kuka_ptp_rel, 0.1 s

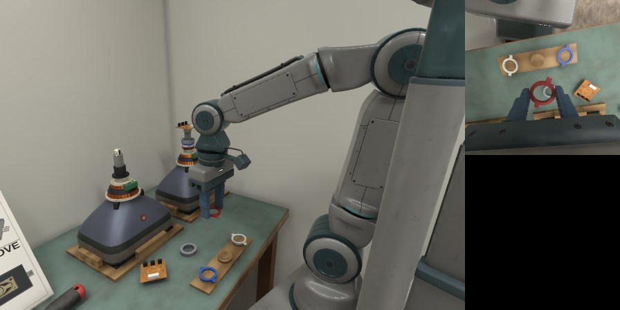R joints -20 -13 9 129 2 64 15, 304 145 910, 0 0 -100, -22 97 0, 41. Torso joints 320. Camera -140 489 1247, 69 -64 -33, -67 -74 2

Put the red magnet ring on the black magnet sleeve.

PTP_REL {A1 0.44, A2 1.97, A3 0.67, A4 -4.23, A5 -0.30, A6 2.24, A7 3.90}
GRIP(34.1)
